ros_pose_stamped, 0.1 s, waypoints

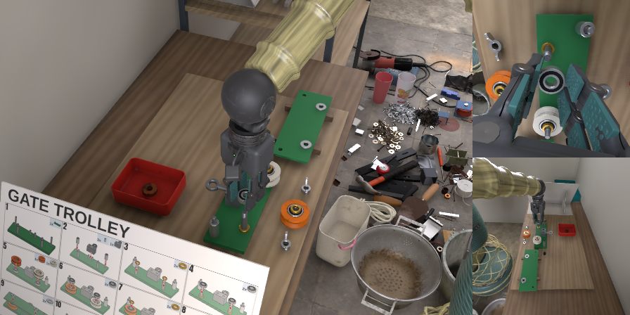R 595 122 113, 0 -1 -100, 99 -11 0, 29. Camera 287 699 875, 35 -61 -72, -86 -50 1
pose: {position: {x: 0.5950, y: 0.1218, z: 0.1131}, orientation: {x: 0.745, y: 0.667, z: -0.003, w: 0.002}}
gripper: {position: 0.0289}

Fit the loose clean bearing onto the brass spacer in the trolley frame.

pose: {position: {x: 0.5869, y: 0.1390, z: 0.1099}, orientation: {x: 0.747, y: 0.665, z: -0.002, w: 0.000}}
gripper: {position: 0.0085}
